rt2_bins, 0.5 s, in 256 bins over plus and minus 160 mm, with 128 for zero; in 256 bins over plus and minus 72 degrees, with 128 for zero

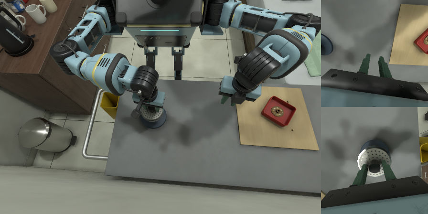R 514 -19 106, 0 0 -100, -18 -98 0, 42. L 506 274 172, 0 0 -100, 21 98 0, 25. Base. Camera 763 59 709, -39 -6 -92, -5 100 -5

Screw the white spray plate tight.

0 128 128 128 128 128 225 170 128 128 128 128 128 128 197 128 128 128
